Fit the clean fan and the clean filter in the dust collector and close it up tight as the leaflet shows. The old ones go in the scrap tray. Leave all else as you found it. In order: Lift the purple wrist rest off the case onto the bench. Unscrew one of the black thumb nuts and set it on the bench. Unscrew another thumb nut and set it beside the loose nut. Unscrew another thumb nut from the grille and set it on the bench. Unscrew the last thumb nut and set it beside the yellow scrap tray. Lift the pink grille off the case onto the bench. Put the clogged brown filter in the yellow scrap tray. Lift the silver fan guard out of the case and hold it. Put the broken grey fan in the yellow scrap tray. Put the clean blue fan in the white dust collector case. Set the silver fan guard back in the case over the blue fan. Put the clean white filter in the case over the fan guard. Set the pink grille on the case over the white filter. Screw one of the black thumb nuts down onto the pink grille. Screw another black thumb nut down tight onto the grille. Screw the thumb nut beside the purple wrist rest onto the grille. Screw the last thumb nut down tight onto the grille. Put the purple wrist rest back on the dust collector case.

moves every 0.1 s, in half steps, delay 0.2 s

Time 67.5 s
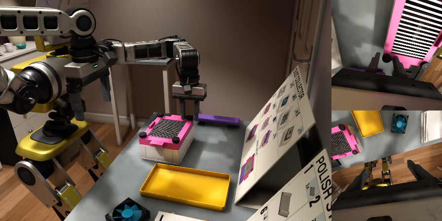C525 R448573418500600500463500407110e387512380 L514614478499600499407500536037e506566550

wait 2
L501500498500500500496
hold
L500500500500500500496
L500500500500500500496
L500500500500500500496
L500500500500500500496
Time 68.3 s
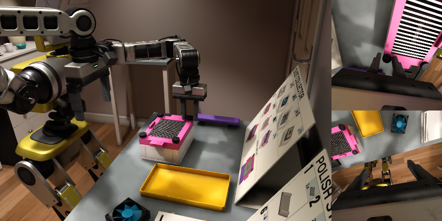C525 R448573418500600500463500407110e387512380 L514614478499600499407500536032e506566549

L500500500500500500496
L500500500500500500496
L500500500500500500496
hold
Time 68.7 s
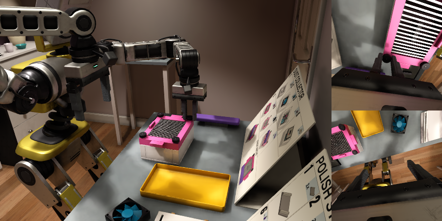C525 R448573418500600500463500407110e387512380 L514614478499600499407500536024e506566549

L500500500500500500496
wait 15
L500500500500486500500
L500500500500456500500
L500500500500432500500
L500500500500422500500
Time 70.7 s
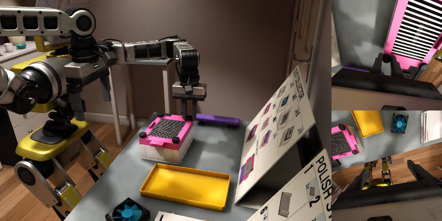C525 R448573418500600500463500407110e387512380 L514614478499600499405500532023e506566549

L500500500500422500500
L500500500500422500500
L500500500500420500500
L500500500500420500500
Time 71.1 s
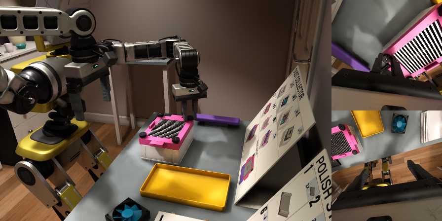C525 R448573418500600500463500407110e387512380 L514614478500600499404500471023e506566550

L500500500500420500500
L500500500500420500500
L500500500500422500500
L500500500499422502500
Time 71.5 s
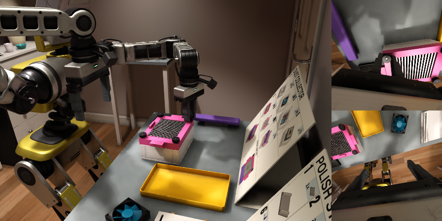C525 R448573418500600500463500407110e387512380 L514614478500600499438500422023e506566550

L500500500499420502500
L500500500500420500500
L500500500500422500500
L500500500500422500500
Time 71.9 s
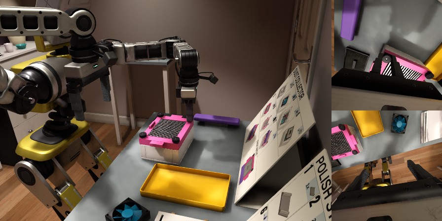C525 R448573418500600500463500407110e387512380 L514614478500600499492499400023e506567550

L500500500499420502500
L500500500499420502500
L500500500502420501500
L500500500502420501500
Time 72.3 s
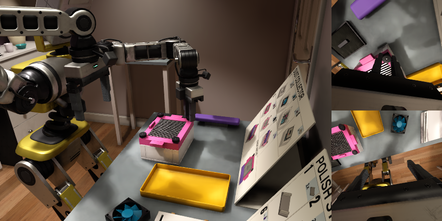C525 R448573418500600500463500407110e387512380 L514614478500600499550499413023e506567550

L500500500500422500500
L500500500500434500500
L500500500500464500500
hold
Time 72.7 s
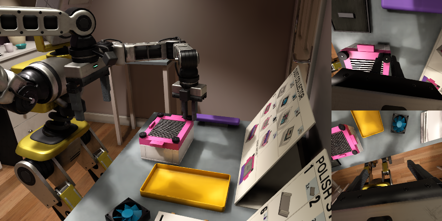C525 R448573418500600500463500407110e387512380 L514614478500600500589500455023e506567549

hold
hold
hold
L500498500
hold
L500496500
hold
L500500500
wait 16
L500500500500500500514
hold
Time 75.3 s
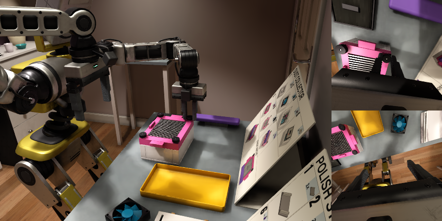C525 R448573418500600500463500407110e387512380 L514614478500600500593500464023e506567549

hold
hold
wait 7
L500500500500510500500
L500500500500534500500
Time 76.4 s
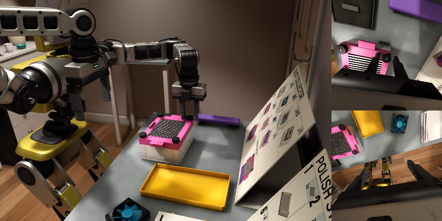C525 R448573418500600500463500407110e387512380 L514614478500600500593500464037e506567549

L500500500500554500500
L500500500500560500500
L500500500500560500500
L500500500500560500500
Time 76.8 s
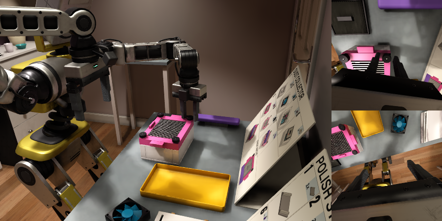C525 R448573418500600500463500407110e387512380 L514614478500600500579500439037e506567549

L500500500500562500500
L500500500500562500500
L500500500498562499500
L500500500498562499500
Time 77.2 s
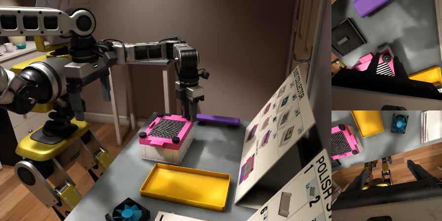C525 R448573418500600500463500407110e387512380 L514614478500600500543500410037e506568549

L500500500500560500500
L501500498500560500500
L499500497500562500500
L498500499500562500500
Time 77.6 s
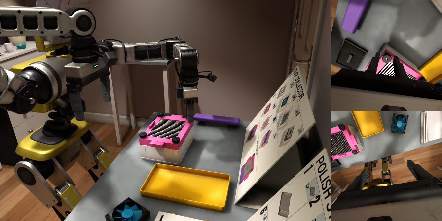C525 R448573418500600500463500407110e387512380 L514614478500600499499499400037e506568550

L499500502500562500500
L499500502500560500500
L500500500500560500500
L501500498498562499500
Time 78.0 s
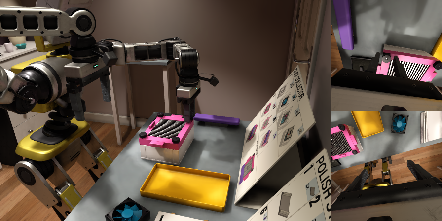C525 R448573418500600500463500407110e387512380 L514614478500600499454499411037e506568549

L500500500498562499500
L500500500500560500500
L500500500500560500500
L500500500500562500500
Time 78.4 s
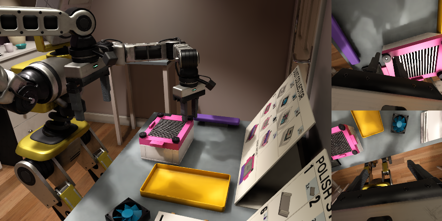C525 R448573418500600500463500407110e387512380 L514614478500600499419499442037e506568550

L500500500501562498500
L500500500501562498500
L500500500500562500500
L500500500500560500500
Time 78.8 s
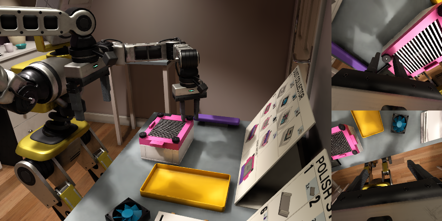C525 R448573418500600500463500407110e387512380 L514614478500600499401500484037e506568549

L500500500500560500500
L500500500500552500500
L502500501500528500500
hold
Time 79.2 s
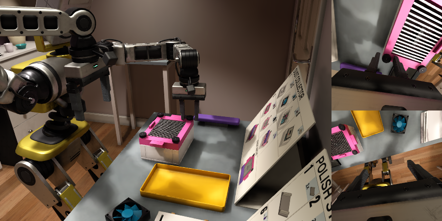C525 R448573418500600500463500407110e387512380 L514614478499600499404500529037e506568549

hold
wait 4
L500500500500500500496
hold
L500500500500500500496
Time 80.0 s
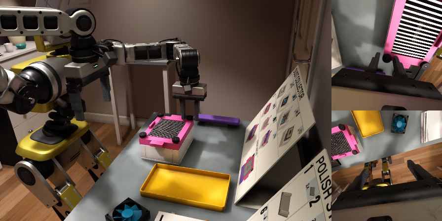C525 R448573418500600500463500407110e387512380 L514614478499600500407500536037e506568549

hold
L500500500500500500496
hold
L500500500500500500496
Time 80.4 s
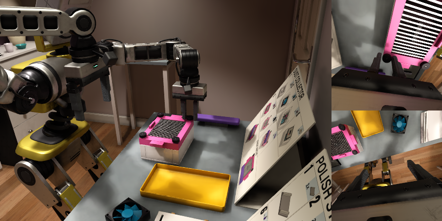C525 R448573418500600500463500407110e387512380 L514614478499600500407500536030e506568549

hold
L500500500500500500496
hold
L500500500500500500496
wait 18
L500500500500488500500
L500500500500458500500
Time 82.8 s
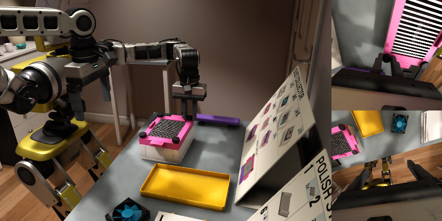C525 R448573418500600500463500407110e387512380 L514614478499600500407500536023e506568549

L500500500500432500500
L500500500500422500500
L500500500500420500500
L500500500500420500500
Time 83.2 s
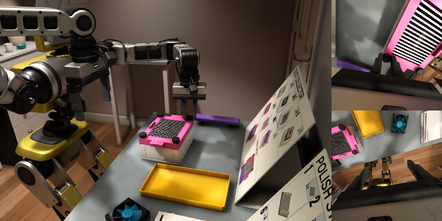C525 R448573418500600500463500407110e387512380 L514614478500600499400500508023e506568549

L500500500500422500500
L500500500500422500500
L500500500500420500500
L500500500500420500500
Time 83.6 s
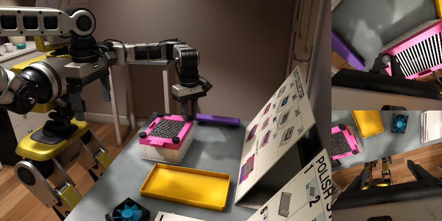C525 R448573418500600500463500407110e387512380 L514614478500600499413500451023e506569549

L500500500500420500500
L500500500500422500500
L500500500500422500500
L500500500499420502500
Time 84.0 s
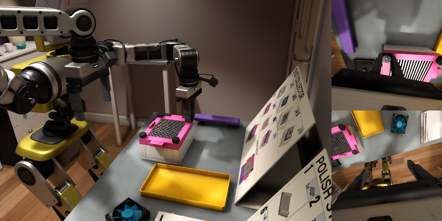C525 R448573418500600500463500407110e387512380 L514614478500600499456500410023e506569549

L500500500499420502500
L500500500500420500500
L500500500500420500500
L500500500500422500500
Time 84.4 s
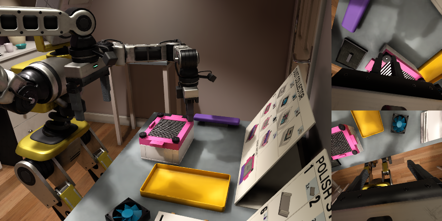C525 R448573418500600500463500407110e387512380 L514614478500600499514499401023e506570549

L500500500500422500500
L500500500500420500500
L500500500500420500500
L500500500500434500500
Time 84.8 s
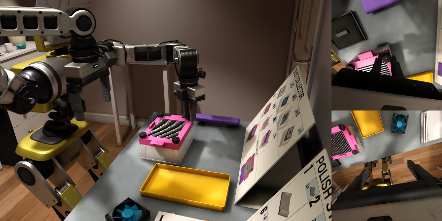C525 R448573418500600500463500407110e387512380 L514614478501600500567499426023e506571549

L500500500500464500500
hold
hold
hold
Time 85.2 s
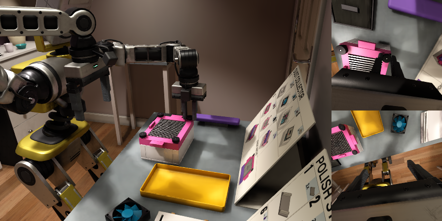C525 R448573418500600500463500407110e387512380 L514614478501600500593499463023e506571549

hold
L500498500
hold
hold
L500496500
hold
L500500500
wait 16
L500500500500500500514
hold
hold
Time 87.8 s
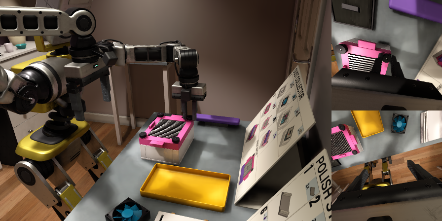C525 R448573418500600500463500407110e387512380 L514614478501600500593499464023e506571549

hold
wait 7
L500500500500510500500
L500500500500534500500
L500500500500554500500
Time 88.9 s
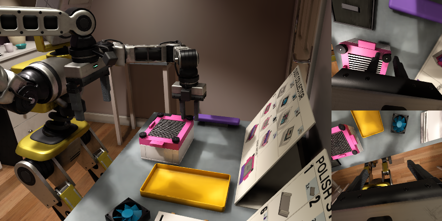C525 R448573418500600500463500407110e387512380 L514614478501600500593499464037e506571549

L500500500500560500500
L500500500500560500500
L500500500500562500500
L500500500500562500500
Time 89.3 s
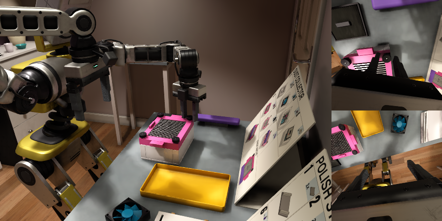C525 R448573418500600500463500407110e387512380 L514614478501600500572499430037e506571549

L500500500500560500500
L500500500498560499500
L500500500498562499500
L500500500500562500500
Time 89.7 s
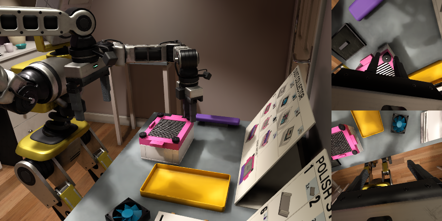C525 R448573418500600500463500407110e387512380 L514614478500600499533499406037e506571549

L500500500500562500500
L500500500500562500500
L500500500500560500500
L500500500501560498500
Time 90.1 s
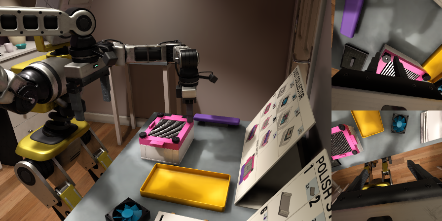C525 R448573418500600500463500407110e387512380 L514614478500600499486499401037e506571549

L500500500501562498500
L500500500500562500500
L500500500499560502500
L500500500498560499500
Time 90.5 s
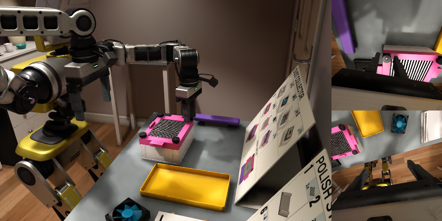C525 R448573418500600500463500407110e387512380 L514614478500600499443499418037e506571549

L500500500498562499500
L500500500500562500500
L501500498500562500500
L500500500500562500500
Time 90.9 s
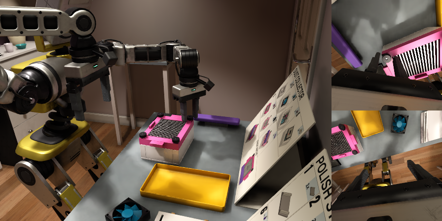C525 R448573418500600500463500407110e387512380 L514614478499600498413499452037e506571549

L500500500500560500500
L500500500500560500500
L500500500500562500500
L500500500500562500500
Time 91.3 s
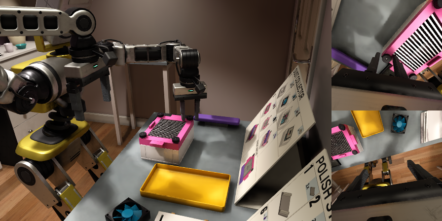C525 R448573418500600500463500407110e387512380 L514614478499600499400499496037e506571549

L500500500500552500500
L500500500500528500500
hold
hold
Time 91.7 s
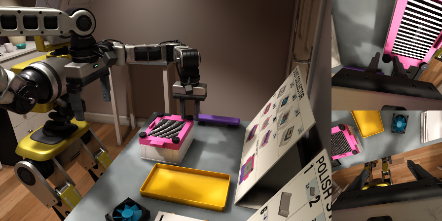C525 R448573418500600500463500407110e387512380 L514614478498600499407499536037e506570549

hold
L499500502
hold
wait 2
L500500500500500500496
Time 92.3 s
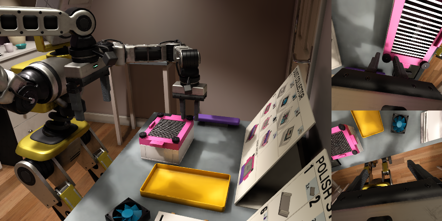C525 R448573418500600500463500407110e387512380 L514614478498600499407499537037e506570549

hold
L500500500500500500496
hold
L500500500500500500496
hold
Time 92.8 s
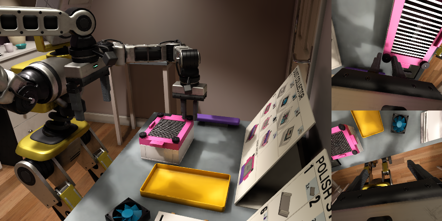C525 R448573418500600500463500407110e387512380 L514614478498600499407499537029e506570549

L500500500500500500496
hold
L498500499500500500496
hold
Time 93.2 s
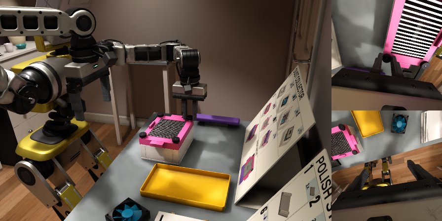C525 R448573418500600500463500407110e387512380 L514614478499600499407499537024e506570549

L498500499500500500496
hold
L500498500
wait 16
L500498500500488500500
L500498500500458500500
L500498500500432500500
L500498500500422500500
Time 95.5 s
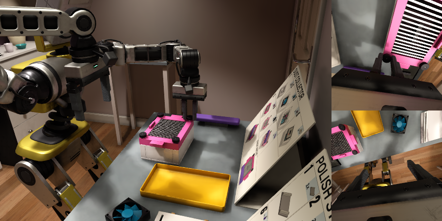C525 R448573418500600500463500407110e387512380 L514614478499600499406499533023e506570549

L500498500500420500500
L500498500500420500500
L498498499500420500500
L498498499500420500500
